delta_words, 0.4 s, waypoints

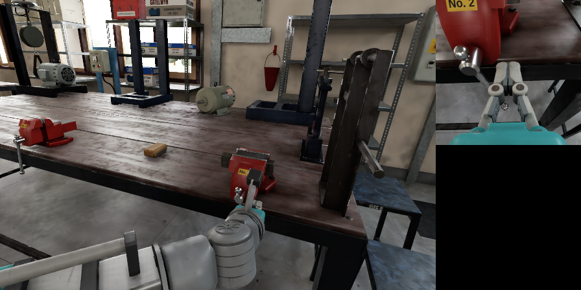R 95 306 433, 35 22 91, 94 -1 -35, 0. Camera 1156, 1 35 93, 100 -3 0

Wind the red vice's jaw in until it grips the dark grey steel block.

R left 22 down 29 away 25 tipnear 8 tipleft 3 open 1
